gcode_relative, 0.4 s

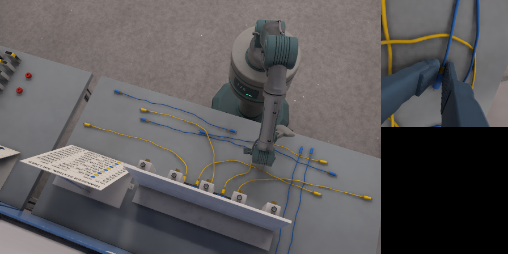R 444 276 12, -35 -2 -94, -94 -5 35, 10. Base. Camera 946 328 1437, -27 -26 -93, -60 80 -5

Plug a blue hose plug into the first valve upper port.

G91 G1 X16.7 Y-8.8 Z55.4 A0.0 B0.0 C0.0 S5.0
